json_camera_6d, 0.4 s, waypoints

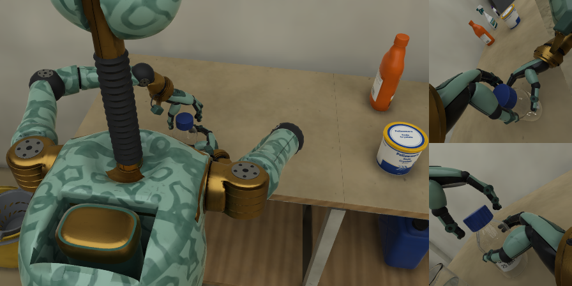R -79 -16 1187, -91 -16 39, 40 -64 66, 61, tips 14 4 105, 19 77 105, 5 78 106. L -81 -59 1148, -1 71 70, -88 32 -35, 67, tips 13 0 104, 20 -79 106, 5 -79 105. Camera 892, 2 -72 -70
{"right": {"position": [-0.079, -0.016, 1.187], "rotation": [-0.140, -0.755, -0.640, 0.398, -0.635, 0.662], "gripper": 0.061, "thumb": [0.014, 0.004, 0.105], "index": [0.019, 0.077, 0.105], "middle": [0.005, 0.078, 0.106]}, "left": {"position": [-0.081, -0.059, 1.148], "rotation": [0.476, 0.620, -0.624, -0.879, 0.325, -0.348], "gripper": 0.067, "thumb": [0.013, 0.000, 0.104], "index": [0.020, -0.079, 0.106], "middle": [0.005, -0.079, 0.105]}}

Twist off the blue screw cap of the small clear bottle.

{"right": {"position": [-0.079, -0.014, 1.189], "rotation": [-0.144, -0.758, -0.636, 0.398, -0.633, 0.664], "gripper": 0.046, "thumb": [0.017, 0.055, 0.087], "index": [0.018, 0.043, 0.099], "middle": [0.005, 0.058, 0.103]}, "left": {"position": [-0.081, -0.059, 1.149], "rotation": [0.485, 0.616, -0.621, -0.875, 0.329, -0.356], "gripper": 0.041, "thumb": [0.013, -0.014, 0.104], "index": [0.020, -0.066, 0.106], "middle": [0.005, -0.065, 0.105]}}
